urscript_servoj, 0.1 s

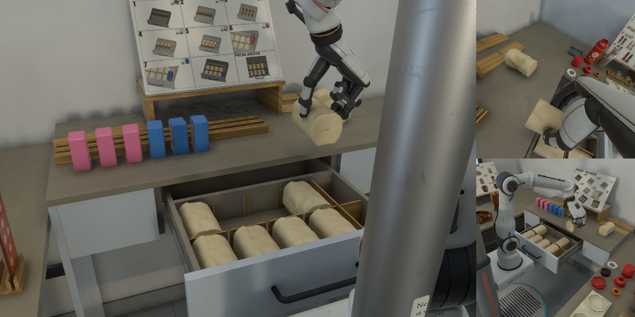R joints 11 1 106 -45 73 73, 568 -159 251, 18 23 -96, 0 -97 -23, 58, tips 21 24 176, 34 103 178, 9 103 178, -14 59 84, -30 58 76. Torso joints 390. Base. Camera -231 335 583, 85 -30 -44, -34 -94 -1
servoj([0.1952, 0.0107, 1.8517, -0.7827, 1.2672, 1.2667])
rq_move(147)
set_thumb([0.021, 0.024, 0.176])
set_index([0.034, 0.103, 0.178])
set_middle([0.009, 0.103, 0.178])
set_ring([-0.014, 0.059, 0.084])
set_little([-0.030, 0.058, 0.076])
set_torso([0.390])
set_base([0.000, 0.000, 0.0000])

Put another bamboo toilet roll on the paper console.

servoj([0.2749, 0.0654, 1.7829, -0.7632, 1.2114, 1.2262])
rq_move(174)
set_thumb([0.021, 0.030, 0.176])
set_index([0.033, 0.101, 0.177])
set_middle([0.009, 0.100, 0.177])
set_ring([-0.015, 0.059, 0.084])
